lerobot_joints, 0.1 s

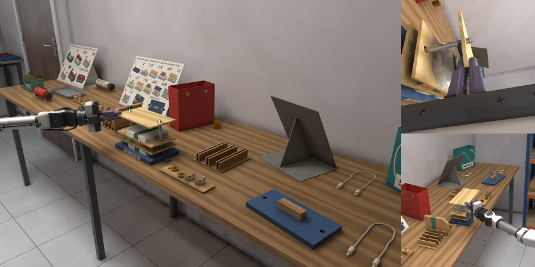R joints -77 75 99 118 10 5 8, 789 -58 143, 67 -74 0, 0 0 100, 6. Torso joints 555. Base. Camera -130 -950 550, 81 46 -37, 49 -87 -1
{"j1.pos": -76.6, "j2.pos": 75.1, "j3.pos": 98.9, "j4.pos": 118.4, "j5.pos": 9.6, "j6.pos": 5.1, "j7.pos": 7.6, "grip.pos": 5, "t1.pos": 554.9, "forward.pos": 0.0, "left.pos": 0.0, "turn_left.pos": 0.0}

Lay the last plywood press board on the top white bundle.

{"j1.pos": -77.2, "j2.pos": 71.5, "j3.pos": 100.8, "j4.pos": 116.9, "j5.pos": 11.4, "j6.pos": 6.5, "j7.pos": 9.7, "grip.pos": 0, "t1.pos": 554.9, "forward.pos": -0.1, "left.pos": 0.1, "turn_left.pos": 0.0}
